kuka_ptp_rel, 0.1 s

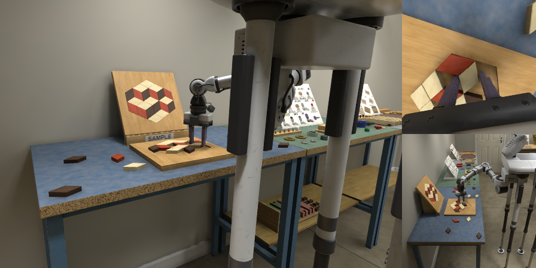R joints 71 108 -95 121 -77 76 107, 650 -77 34, 0 0 -100, -86 -50 -1, 43. Torso joints 626. Base. Camera -232 492 300, 81 -54 -21, -55 -84 2

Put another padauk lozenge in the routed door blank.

PTP_REL {A1 0.20, A2 0.45, A3 0.72, A4 -0.04, A5 0.73, A6 0.38, A7 -0.18}
